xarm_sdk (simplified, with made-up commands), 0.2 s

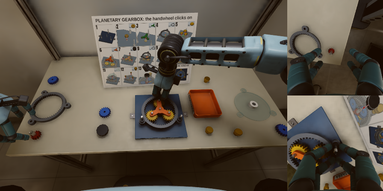R 460 -86 59, 0 1 -100, 87 -49 0, 15, tips 18 -14 131, 19 17 132, -19 7 129, -19 -7 129. L 299 369 133, 0 0 -100, -98 -19 0, 67, tips 18 42 131, 19 -41 131, -19 -41 131, -19 41 131. Base. Head -1 56. Camera 124 0 538, 56 -1 -83, -2 -100 0
right.set_servo_cartesian([460.0, -85.7, 58.8, -179.9, -0.4, 60.8])
right.set_gripper_position(114)
right.move_thumb(18.5, -13.8, 131.3)
right.move_index(18.6, 17.3, 131.6)
right.move_middle(-18.6, 7.1, 128.6)
right.move_ring(-18.6, -7.2, 128.6)
left.set_servo_cartesian([299.1, 369.0, 133.2, 179.8, -0.1, -79.2])
left.set_gripper_position(508)
left.move_thumb(18.3, 41.7, 131.4)
left.move_index(18.6, -41.2, 131.5)
left.move_middle(-18.6, -40.6, 131.3)
left.move_ring(-18.6, 40.7, 131.2)
base.move(0.0, 0.0, 0.0)
head.move(-1.3, 55.6)

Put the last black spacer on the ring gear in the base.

right.set_servo_cartesian([459.9, -85.8, 63.3, -179.9, -0.4, 60.8])
right.set_gripper_position(201)
right.move_thumb(18.5, -21.8, 131.3)
right.move_index(18.6, 25.3, 131.6)
right.move_middle(-18.6, 17.1, 129.6)
right.move_ring(-18.6, -17.2, 129.6)
left.set_servo_cartesian([343.4, 382.0, 125.4, 179.7, -0.2, -72.7])
left.set_gripper_position(521)
left.move_thumb(18.3, 42.4, 131.3)
left.move_index(18.6, -42.5, 131.4)
left.move_middle(-18.6, -41.9, 131.2)
left.move_ring(-18.6, 42.0, 131.1)
base.move(0.1, 0.1, 0.0)
